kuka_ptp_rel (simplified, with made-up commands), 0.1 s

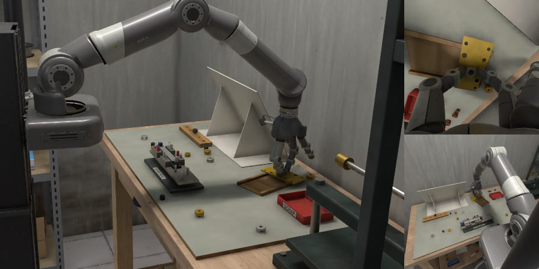R joints -1 60 0 69 -16 59 -51, 745 13 53, 0 0 -100, 81 59 0, 24, tips 0 -25 175, 30 124 158, 0 22 177, -30 124 157. Torso joints 881. Base. Camera 54 -1498 707, 25 91 -32, 97 -25 3

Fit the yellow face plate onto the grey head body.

PTP_REL {A1 0.00, A2 0.05, A3 0.00, A4 -0.07, A5 -0.02, A6 0.05, A7 -0.01}
GRIP(22.4)
SET_thumb({thumb_x 0.0, thumb_y -2.1, thumb_z 0.0})
SET_middle({middle_x 0.0, middle_y 3.1, middle_z -0.5})
